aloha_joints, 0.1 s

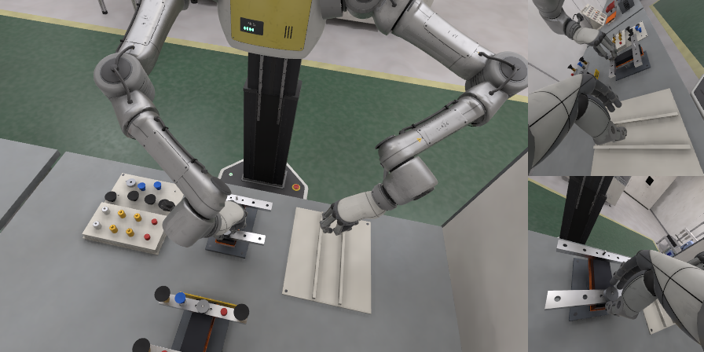R joints 71 20 -73 63 112 -83 -98, 606 5 105, 0 0 -100, -85 53 0, 33, tips 14 26 134, 25 75 135, 6 76 136, -11 44 71. L joints 34 73 -53 116 86 -44 -27, 540 296 134, 0 0 -100, -37 93 0, 40, tips 14 -23 134, 26 -79 135, 7 -79 135, -11 -43 71. Torso joints 890. Base. Camera 968 137 860, -59 -8 -80, -20 98 5
[0.602, 1.271, -0.923, 2.031, 1.509, -0.763, -0.468, 0.38, 0.014, -0.023, 0.134, 0.026, -0.079, 0.135, 0.007, -0.079, 0.135, -0.011, -0.043, 0.071, 1.233, 0.343, -1.277, 1.092, 1.962, -1.456, -1.712, 0.32, 0.014, 0.026, 0.134, 0.025, 0.075, 0.135, 0.006, 0.076, 0.136, -0.011, 0.044, 0.071, 0.890, 0.000, 0.000, 0.000]

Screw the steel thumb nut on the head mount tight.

[0.602, 1.271, -0.923, 2.033, 1.507, -0.763, -0.466, 0.38, 0.014, -0.023, 0.134, 0.026, -0.079, 0.135, 0.007, -0.079, 0.135, -0.011, -0.043, 0.071, 1.230, 0.344, -1.277, 1.090, 1.961, -1.455, -1.710, 0.23, 0.015, 0.031, 0.134, 0.025, 0.070, 0.135, 0.006, 0.070, 0.136, -0.011, 0.044, 0.071, 0.890, 0.000, 0.000, 0.000]
